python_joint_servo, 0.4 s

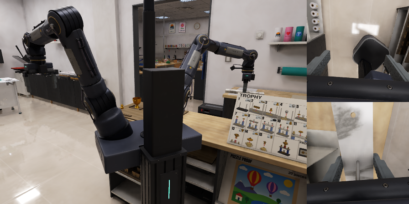R joints 50 24 -66 72 29 79 -151, 41 -689 1108, 0 1 -100, 64 -77 -1, 58. L joints 10 -10 -17 100 -21 81 4, 277 439 1184, 0 0 -100, 50 -86 0, 110. Torso joints 590. Base. Camera -768 320 1361, 88 -40 -27, -42 -91 0
right.servo_j([0.869, 0.420, -1.150, 1.260, 0.509, 1.379, -2.632])
right.gripper.move(0.058)
left.servo_j([0.180, -0.183, -0.305, 1.749, -0.366, 1.407, 0.072])
left.gripper.move(0.110)
torso.move(0.590)
base.move(0.000, 0.000, 0.000)

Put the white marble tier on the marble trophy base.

right.servo_j([1.174, 0.565, -1.040, 1.070, 0.647, 1.431, -2.742])
right.gripper.move(0.048)
left.servo_j([0.180, -0.183, -0.305, 1.749, -0.368, 1.406, 0.072])
